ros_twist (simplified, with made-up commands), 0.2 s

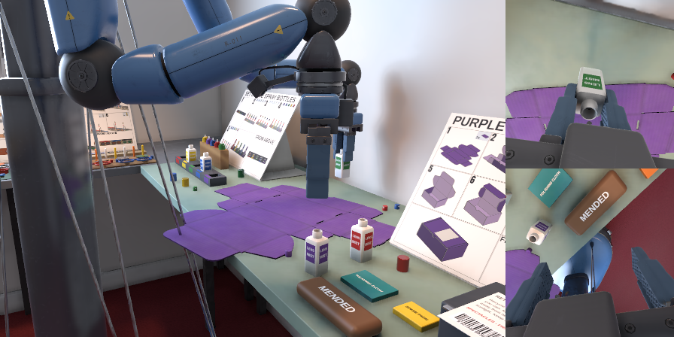R 418 -193 205, 0 0 -100, 0 -100 0, 94. L 504 394 115, 0 0 -100, 59 -81 0, 31. Base. Camera 404 -786 366, -13 96 -24, 99 13 -1

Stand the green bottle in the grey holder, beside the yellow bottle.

right_twist: {linear: {x: 0.000, y: 0.000, z: 0.000}, angular: {x: 0.00, y: 0.00, z: 0.00}}
right_gripper: {position: 0.094}
left_twist: {linear: {x: -0.117, y: 0.050, z: 0.127}, angular: {x: 0.00, y: 0.00, z: 0.00}}
left_gripper: {position: 0.000}
cmd_vel: {linear: {x: 0.000, y: 0.000}, angular: {z: 0.00}}
